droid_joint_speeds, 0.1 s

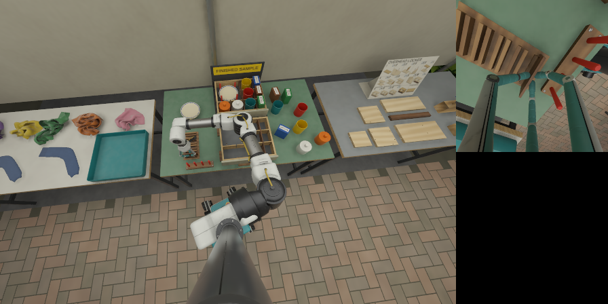R joints 78 17 -89 84 -103 85 87, 506 51 55, 0 0 -100, -94 34 0, 11, tips 0 -11 200, 9 6 199, -11 7 199. Torso joints 383. Base. Camera 47 -29 1082, 32 -16 -93, -44 -90 0

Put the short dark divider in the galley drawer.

[0.01, -0.01, 0.00, 0.00, 0.01, 0.01, 0.01, 1.00, 0.000, 0.093, -0.040, -0.117, -0.066, -0.056, 0.120, -0.067, -0.056, 0.000, 0.000, 0.000, 0.00]
